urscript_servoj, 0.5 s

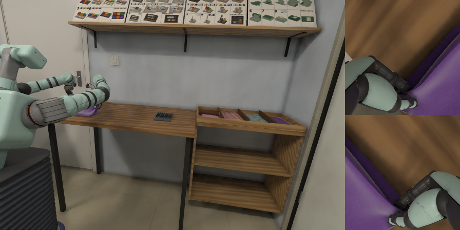R joints 115 41 -65 54 140 -133 88, 652 -121 839, -67 -1 -74, 74 1 -67, 2, tips 12 27 106, 17 42 105, 3 41 105. L joints 112 36 -56 50 138 -141 92, 655 111 841, -67 2 -74, -74 1 67, 2, tips 13 -29 106, 19 -43 106, 3 -43 105. Torso joints 56. Base. Camera -478 -848 1158, 95 13 -27, 15 -99 6
servoj([1.9994, 0.7150, -1.1349, 0.9509, 2.4495, -2.3218, 1.5343]) # right
rq_move(250) # right
set_thumb([0.012, 0.027, 0.106]) # right
set_index([0.017, 0.042, 0.105]) # right
set_middle([0.003, 0.041, 0.105]) # right
servoj([1.9603, 0.6336, -0.9754, 0.8802, 2.4060, -2.4690, 1.6112]) # left
rq_move(250) # left
set_thumb([0.013, -0.029, 0.106]) # left
set_index([0.019, -0.043, 0.106]) # left
set_middle([0.003, -0.043, 0.105]) # left
set_torso([0.056])
set_base([0.000, 0.000, 0.0000])

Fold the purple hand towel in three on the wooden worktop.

servoj([1.9871, 0.7067, -1.1297, 0.9395, 2.4266, -2.3083, 1.5165]) # right
rq_move(255) # right
set_thumb([0.014, 0.048, 0.100]) # right
set_index([0.016, 0.030, 0.101]) # right
set_middle([0.004, 0.037, 0.103]) # right
servoj([1.9512, 0.6212, -0.9661, 0.8605, 2.3751, -2.4555, 1.5857]) # left
rq_move(255) # left
set_thumb([0.014, -0.049, 0.099]) # left
set_index([0.017, -0.032, 0.101]) # left
set_middle([0.004, -0.038, 0.103]) # left
